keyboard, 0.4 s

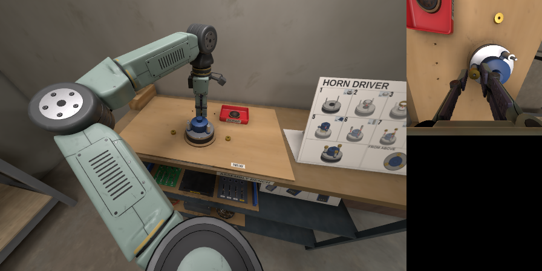R -6 323 477, 0 100 0, -9 0 -100, 27. Base. Camera 438, 0 70 71, 100 0 0

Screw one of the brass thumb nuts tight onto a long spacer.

> s1 q47
